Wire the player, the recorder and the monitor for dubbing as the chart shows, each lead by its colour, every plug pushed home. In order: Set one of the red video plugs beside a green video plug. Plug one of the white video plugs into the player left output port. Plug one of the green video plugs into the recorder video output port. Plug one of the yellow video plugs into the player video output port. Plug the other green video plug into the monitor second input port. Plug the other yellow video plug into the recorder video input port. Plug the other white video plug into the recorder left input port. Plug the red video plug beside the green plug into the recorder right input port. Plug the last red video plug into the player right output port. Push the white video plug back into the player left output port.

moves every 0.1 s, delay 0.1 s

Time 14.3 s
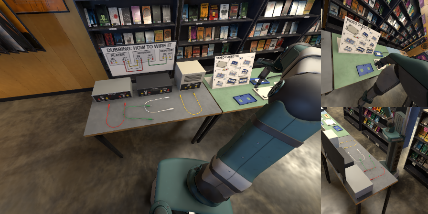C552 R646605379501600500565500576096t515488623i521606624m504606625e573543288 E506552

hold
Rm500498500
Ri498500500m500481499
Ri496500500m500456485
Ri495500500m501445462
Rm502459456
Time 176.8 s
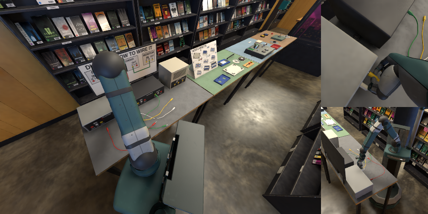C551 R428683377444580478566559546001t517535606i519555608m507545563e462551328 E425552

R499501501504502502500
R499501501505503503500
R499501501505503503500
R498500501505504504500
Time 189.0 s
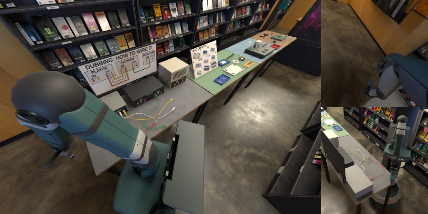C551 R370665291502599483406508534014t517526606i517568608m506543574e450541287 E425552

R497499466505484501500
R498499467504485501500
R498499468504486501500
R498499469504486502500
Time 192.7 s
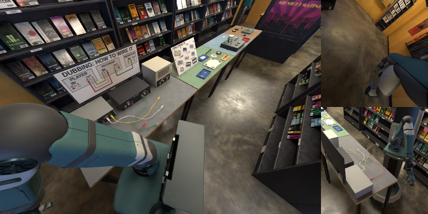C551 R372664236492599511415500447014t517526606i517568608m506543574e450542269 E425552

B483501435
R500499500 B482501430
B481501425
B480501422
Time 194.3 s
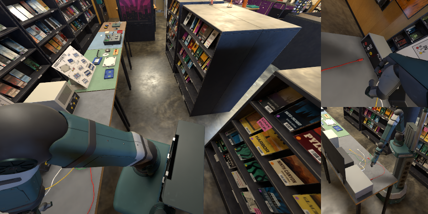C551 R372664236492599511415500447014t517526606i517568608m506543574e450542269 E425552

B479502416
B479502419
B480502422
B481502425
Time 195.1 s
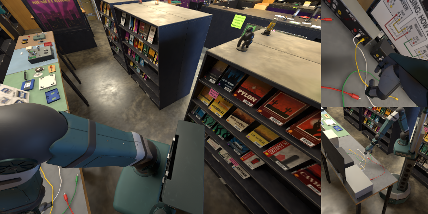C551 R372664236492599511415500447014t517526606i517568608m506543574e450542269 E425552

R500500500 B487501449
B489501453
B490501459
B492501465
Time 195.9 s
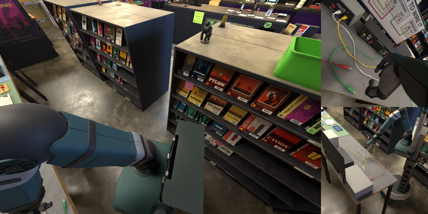C551 R372664236492599511415500447014t517526606i517568608m506543574e450542269 E425552

hold
hold
hold
B500500500
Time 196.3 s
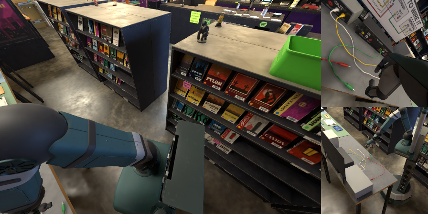C551 R372664235492599511415500447014t517526606i517568608m506543574e450542269 E425552

E507500
E524500
E548500
E575500
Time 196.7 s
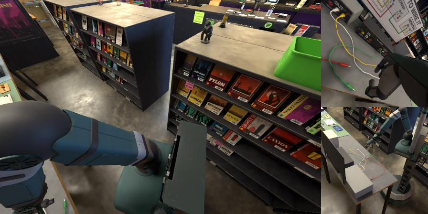C551 R373664241493599512413500451014t517526606i517568608m506543574e451542271 E428552

E602500
E627500
E648500
E665500
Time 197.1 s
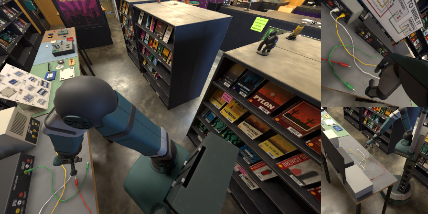C551 R387664293498599514400500490014t517526606i517568608m506543574e471542288 E452552

E676500
E683500
E685500
E681500
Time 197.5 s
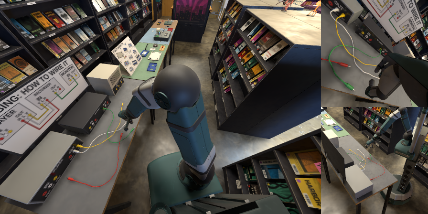C551 R456664354508599511419500559014t517526606i517568608m506543574e516542294 E494551

E671500
E657500
E638500
E615500
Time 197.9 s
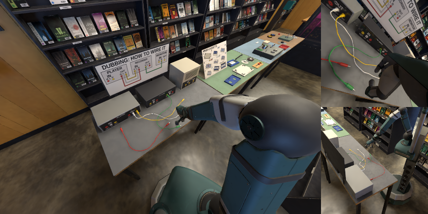C551 R545664354513599504477500597014t517526606i517568608m506543574e552542270 E534551

E589500
E559500
hold
hold
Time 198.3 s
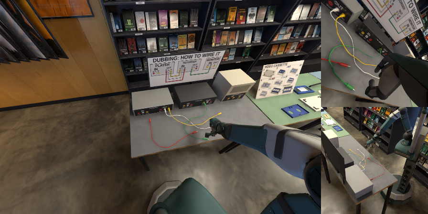C551 R584664331514599499512500599014t517526606i517568608m506543574e561542250 E554551

hold
hold
hold
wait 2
R499508498t500501500i500499500
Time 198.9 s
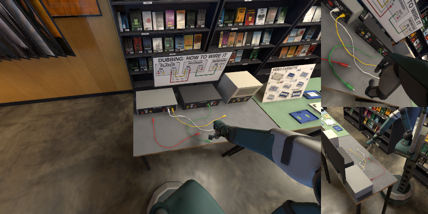C551 R589664327514599498517500599014t517526606i517568608m506543574e562542247 E557551

R498516496500499500500t500506498i501494498m501500499
R497526495500499499500t500503499i500497499m501500500
R496531495500498499500t500507498i501493497m500500498
R495534494t500499500i500499500m500500501
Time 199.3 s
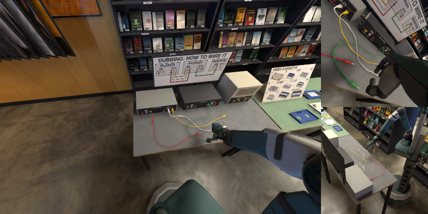C551 R588671326514599498515499599009t517530605i518564607m507543573e563544251 E557551

R494534494501499499500t501504499i501495499m500500499
R495529494501499499500t500497502i499503502m500501502
R497522495
R499512497
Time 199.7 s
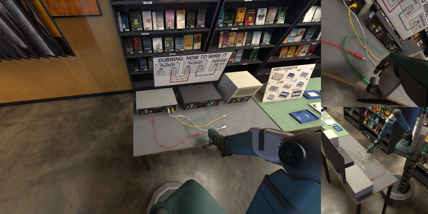C551 R586684323515599499514499599007t518531605i518562607m506543573e566551260 E557551

hold
hold
hold
R500502500
R500506501499499500500
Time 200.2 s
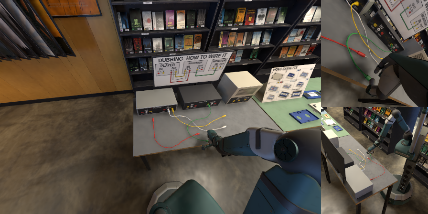C551 R586686323515599499514499599010t517529606i518565608m506544574e567552263 E557551

R500509501
R500511501
R500510500
R500508500
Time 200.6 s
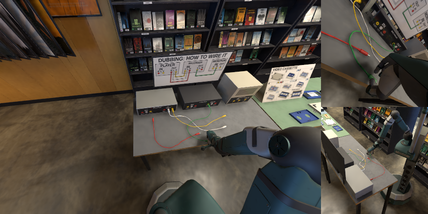C551 R586690323515599498513500599010t517529606i518565608m506544574e568555265 E557551

hold
R500502500
R500500500
hold
Rt500505500i500495500
hold
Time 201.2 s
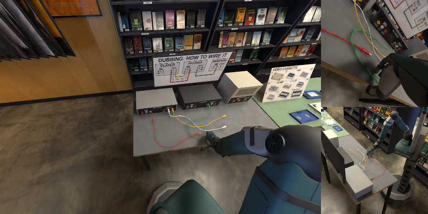C551 R586692323515599498513500599010t517529606i518565608m506544574e568556267 E557551

R500501499
Rt500502500i501495500
Ri501495500
Rt500502500
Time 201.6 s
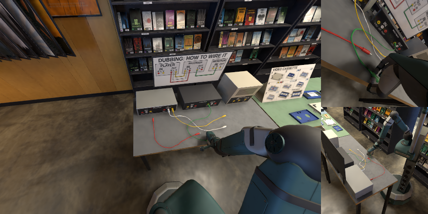C551 R586692323515599498513500599003t518534607i518560608m506544574e568556267 E557551

R500500500t500499499i500500499
Rt501502498i500498498m500500497
hold
Rt500503499i500497499m500500497
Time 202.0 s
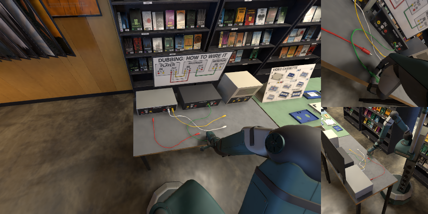C551 R586692323515599498513500599002t517533607i519558608m506544574e568556267 E557551

Rt500503499m500500497
Rm500500497
Ri500497499m500500497
Rt500503499m500500497
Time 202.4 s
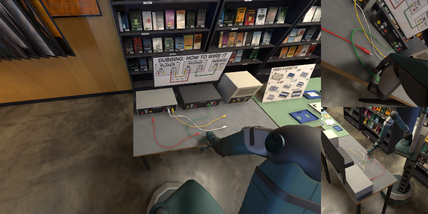C551 R586692323515599498513500599001t518534606i519557607m506544569e568556267 E557551

Rm500500497
R500499500t501504498i501496498m500500497
R500496500t501505498i501495498m500500497
R500493500
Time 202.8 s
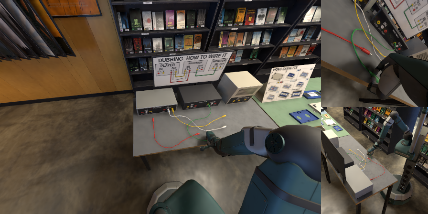C551 R586692323515599498513500599001t518534606i519557608m507544566e568556267 E557551

R501491499m500501498
R501491499
R500489500500499499500
R498486500499497498500
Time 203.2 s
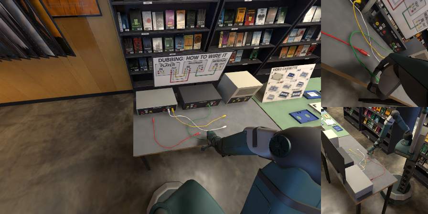C551 R586689323515599498513500599001t518535606i519556608m507545563e568554264 E557551

R497484501497494497500
R496483502496491496500
R495482504495489494500
R495481505495487493500
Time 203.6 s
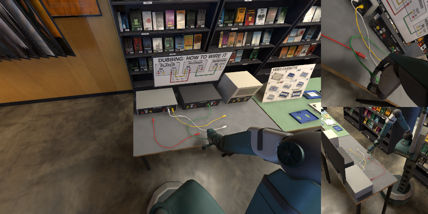C551 R585682323520598497505502600001t518535606i519556608m507545563e565550260 E557551

R496481507494486493500
R498482508493486493500
R499484509493487494500
R500485509494488495500
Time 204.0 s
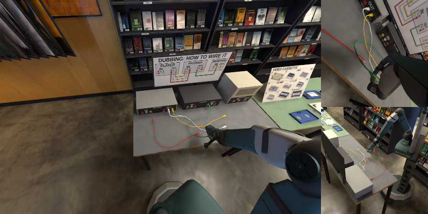C551 R584675326530595494487511598001t518535606i519556608m507545563e562547255 E557551

R500487509494489495500
R501489509494490496500
R502491509495491496500
R502493508496492497500
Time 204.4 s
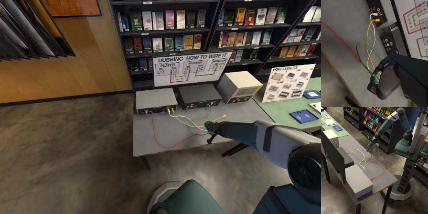C551 R585669329538592491472521594001t518535606i519556608m507545563e561546254 E557551

R502494507497493497500
R501495505497495498500
R501497503498497499500
hold
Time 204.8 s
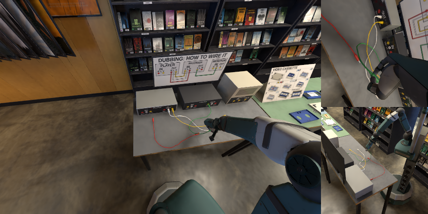C551 R586667332543590490464527589001t518535606i519556608m507545563e561546255 E557551

hold
hold
B502500500
B509500500
B520500500
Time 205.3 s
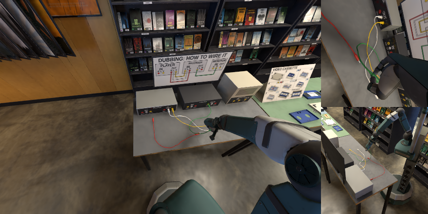C551 R586666332543590490463528589001t518535606i519556608m507545563e561546255 E557551

B531500500
B540500499
B549500499
B557500499
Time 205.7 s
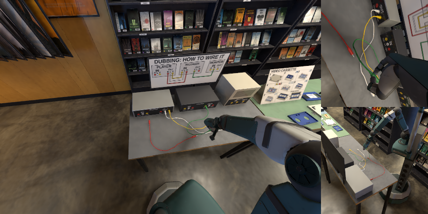C551 R586666332543590490463527589001t518535606i519556608m507545563e563546256 E557551

B563500499
B568500500
Ri501495497 B571500500
B572500500
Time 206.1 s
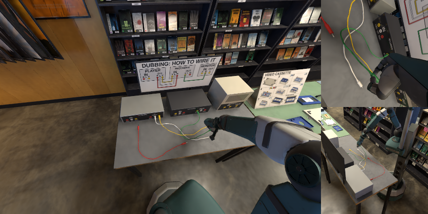C551 R586666332543590490463528589001t518535606i519556608m507545563e561546255 E557551

B572500500
B570500500
B567500500
B561500500
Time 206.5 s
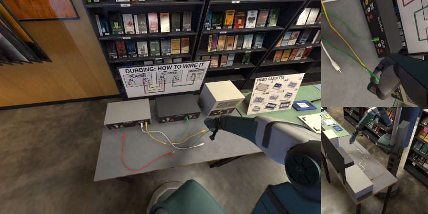C551 R586666332543590490463528589001t518535606i519556608m507545563e561546255 E557551

B554500501
B546500500
B537500500
B527500500
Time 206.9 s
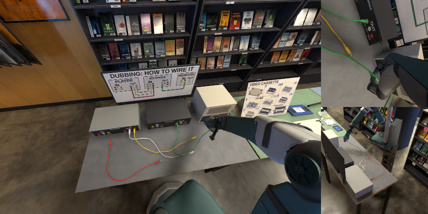C551 R585667332543590490463528589001t518535606i519556608m507545563e563546256 E557551

B516500500
hold
hold
hold
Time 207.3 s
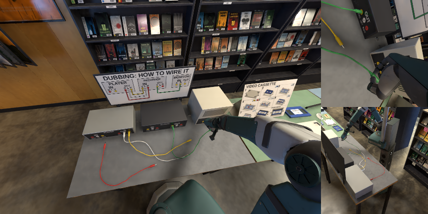C551 R585667332543590490463528589001t518535606i519556608m507545563e561546255 E557551

hold
hold
R497496500501499499500
R494493499502497499500
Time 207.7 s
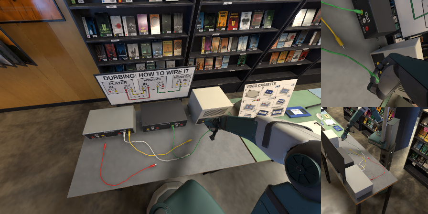C551 R586666332543590490463528589001t518535606i519556608m507545563e561546255 E557551

R492490499502496498500
R492490499502496498500
R492489499502495498500
R491487499502495498500
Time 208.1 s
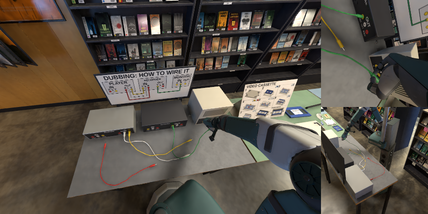C551 R583663332546589495459526588001t518535606i519556608m507545563e559544252 E557551

R491485499503495497500
R491483499503494497500
R492481500504494497500
R493478501504494496500
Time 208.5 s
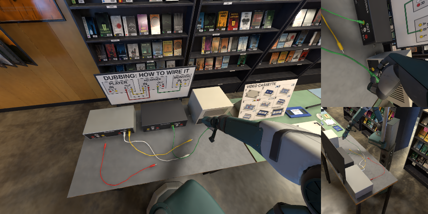C551 R580657332549587502454524585001t518535606i519556608m507545563e557541247 E557551

R496476501505494496500
R499474502505495496500
R501474503505496496500
R503474504505496496500
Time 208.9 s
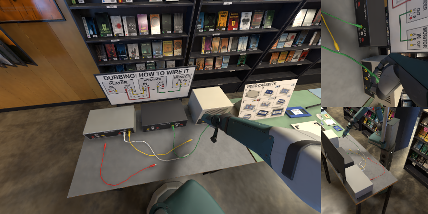C551 R578647333553584512448521583001t518535606i519556608m507545563e555538239 E557551

R506475504504496495500
R510479504503496494500
R517488503502497494500
R523498501500500495500
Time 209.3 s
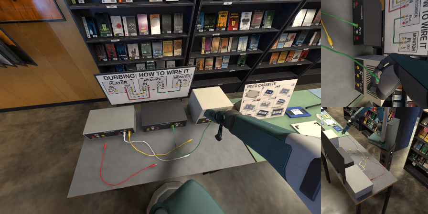C551 R580637335558579520445520581001t518535606i519556608m507545563e554537233 E557551

R525504499499501497500
R524507498498502498500
R521507497499502498500t500504499i501494496
R520507497499502498500
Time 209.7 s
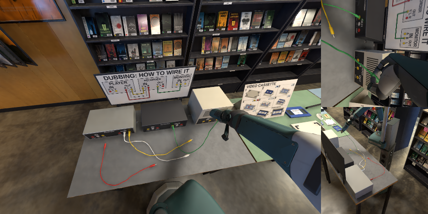C551 R589638335562576519446524581001t518535606i519556608m507545563e556537235 E557551

R518506497499502499500
R516506497499502499500
R514506497499502499500
R512506497499502499500
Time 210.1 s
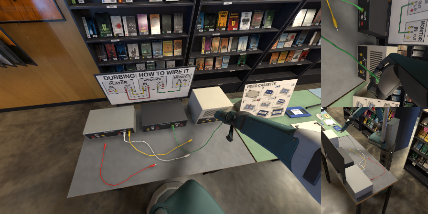C551 R596640334564575516449526582001t518534607i519556607m507545563e558538237 E557551

R511506498499502500500
R509506499
R506503499499501500500
R503501499
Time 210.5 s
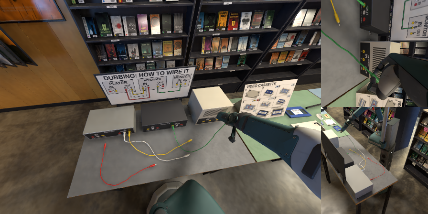C551 R600643333564575514451527583001t518534607i519556607m507545563e559539239 E557551

hold
hold
hold
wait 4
R503503500
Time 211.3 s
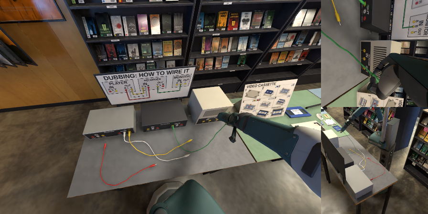C551 R602643333565575513451528583002t518534607i519556607m507545563e560539239 E557551

R505506500
R507508500499501500500
R508509499
R508509499499501500500
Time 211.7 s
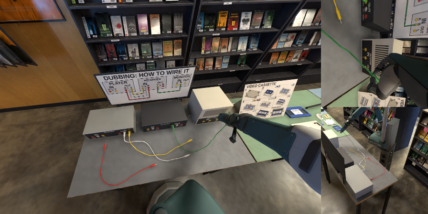C551 R603645333565575512452528583002t518534607i519556607m507545563e561540241 E557551

R507510500499500500500
R507511500498500500500
R508511500498500500500
R508512499497500500500
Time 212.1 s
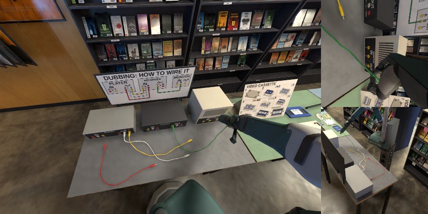C551 R607650333565575509453530583002t518534607i519556607m507545563e563541244 E557551

R508513500497499499500
R507516500496499499500
R507517501496499500500
R506518501495498500500
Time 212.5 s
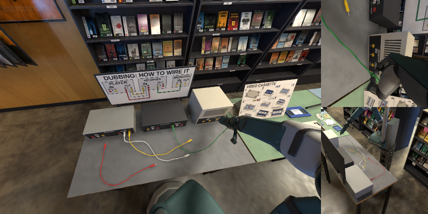C551 R610656333565575506452535581002t518534607i519556607m507545563e565544249 E557551

R505520501494497500500
R503522501493496500500
R502523502492495500500
R501523503490493500500
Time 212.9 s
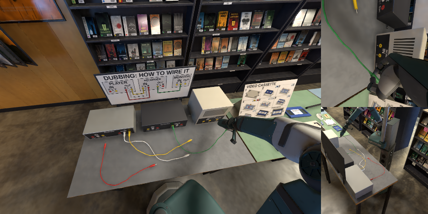C551 R611665333565576503449542575002t518534607i519556607m507545563e569548255 E557551

R501523504489492500500
R501522504490491500500
R500519504490490500500
R496515505491488499500
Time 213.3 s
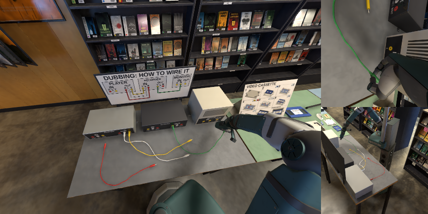C551 R612674335565576499440552562002t518534607i519556607m507545563e572554262 E557551

R493512506492487499500
R491509507494486498500
R490508507494486498500
R489507508495486499500
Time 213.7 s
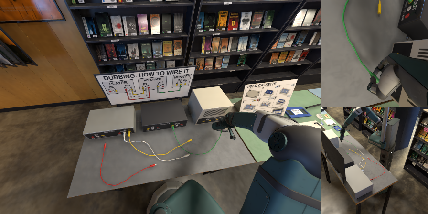C551 R609679337566575504432559543002t518534607i519556607m507545563e572558268 E557551

R488507508495487499500
R489505509496487499500
R491505507496487498500
R493504507497487498500
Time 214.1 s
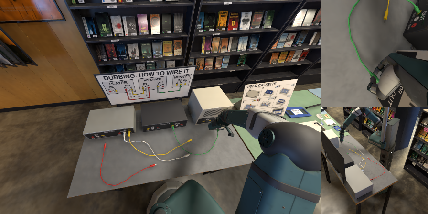C551 R605681341566574511426562526002t518534607i519556607m507545563e571561271 E557551

R494504507497488499500
R495503508497489499500
R495503508498490499500
R496502507498490499500
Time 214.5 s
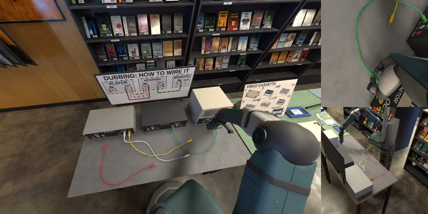C551 R603683344565573519425565510002t518534607i519556607m507545563e570564274 E557551

R496502506498490499500
R497502505499491499500
R497502505499492499500t500505498i501495497
R498501505499493499500
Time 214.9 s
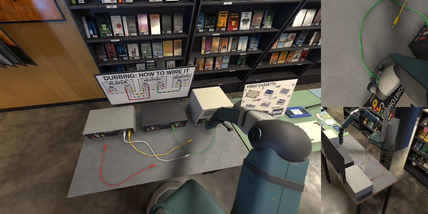C551 R601684347564573525425566500002t518534607i519556607m507545563e569565276 E557551

R498500505499493499500
R498500505499493499500
R498501504499494499500
R498501504499494499500
